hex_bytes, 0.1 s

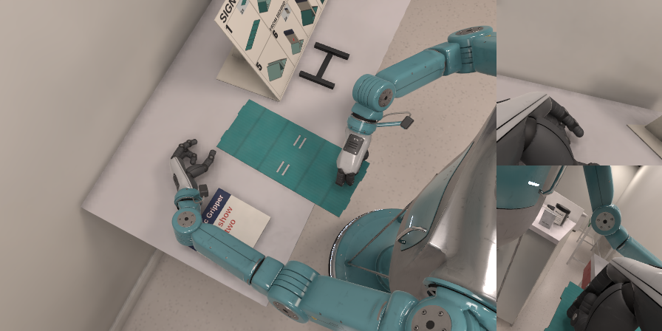R 172 949 281, 5 95 -30, -56 -22 -80, 0, tips 21 44 80, 17 48 124, 6 44 74. L -192 951 377, 50 39 78, 84 0 -54, 26, tips 15 -18 124, 15 -75 125, 6 -43 74. Base. Camera 973, -7 94 33, 100 8 0

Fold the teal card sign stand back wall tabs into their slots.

7FC80280E800800800FFF8008008008008008008008008007FA805801800800800BB5800800800800800800800800800800800800
